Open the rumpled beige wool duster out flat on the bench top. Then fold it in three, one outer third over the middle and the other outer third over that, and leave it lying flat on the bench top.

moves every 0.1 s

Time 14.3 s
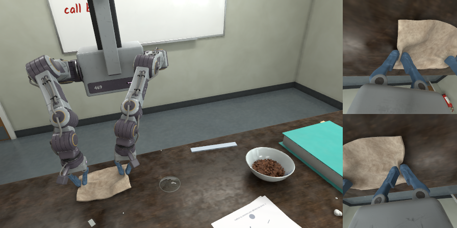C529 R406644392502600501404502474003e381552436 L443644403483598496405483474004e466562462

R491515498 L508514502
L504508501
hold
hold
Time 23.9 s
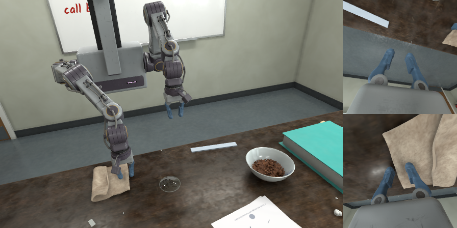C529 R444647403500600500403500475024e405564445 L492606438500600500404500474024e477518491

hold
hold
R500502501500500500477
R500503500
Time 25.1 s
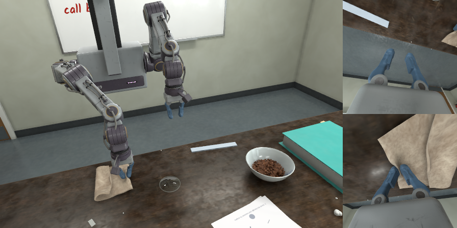C529 R443647403501600500403501475003e405564444 L493606438500600500404500474024e478518491

R487475497503500490500
R483471495503500487500
R477474494504500485500
R472479494505500482500
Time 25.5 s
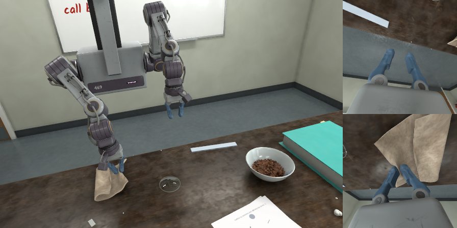C529 R437639401515599503404515475003e394555440 L493606438500600500404500474024e478518491

R468487493505500481500
R467494492505500479500
R468502492505500480500
R471509493505500480500
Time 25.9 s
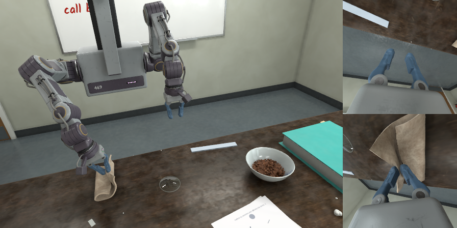C529 R427637399535593509410537477003e376552436 L492606438500600500404500474024e478518491

R475514494505500482500
R478516495504500485500
R485512496502500489500
R492507498501500494500
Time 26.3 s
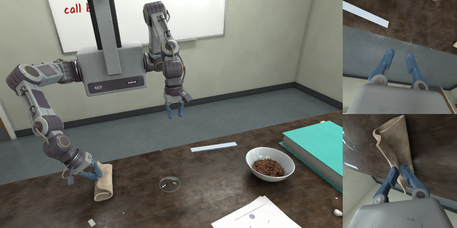C529 R421641397549586513417551478003e364558433 L492606438500600500404500474024e478518491

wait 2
R500500500
hold
R500500500500500500521
R499499500
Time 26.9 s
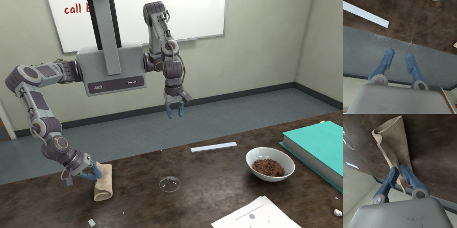C529 R421642397550585513417552479003e363559433 L492606438500600500404500474024e477518491

hold
R498499499
R497498499
R493493498499500506500
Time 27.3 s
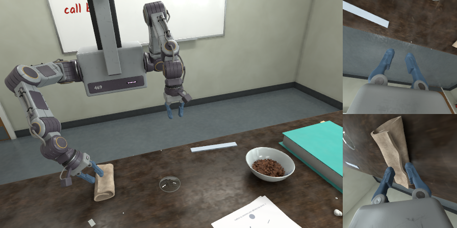C529 R420641397550585513417552479024e362559433 L492606438500600500404500474024e477518491

R489487498497500512500
R487483497496500517500
R487480496495500520500
R487479496495500522500e525474510
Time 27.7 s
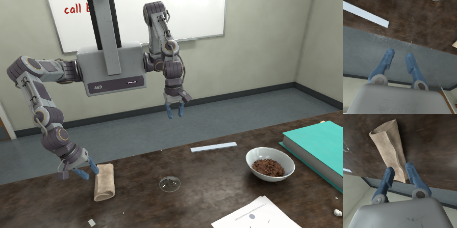C529 R416636396535593509410536477024e366552435 L492606438500600500404500474024e478518491

R488478497495500523500
R487477499494500523500
R485475501494500523500
R479470508495500519500
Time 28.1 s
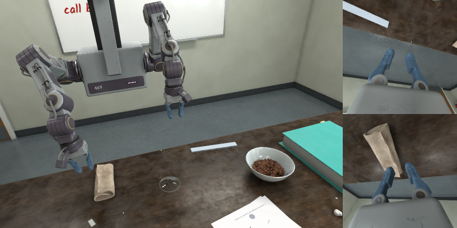C529 R412629396511599503404512475024e374544439 L492606438500600500404500474024e477518491

R471466516496500515500
R464463523498500510500
R460462529
R459462531500499503500
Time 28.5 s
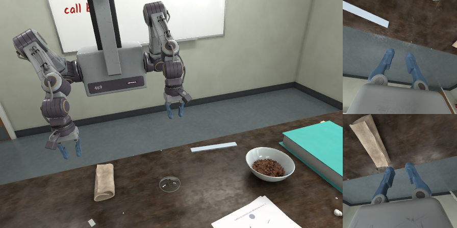C529 R401617402501600499403501475024e372532447 L492606438500600500404500474024e478518491

R460463532
R464469528
R472475523
R482485515
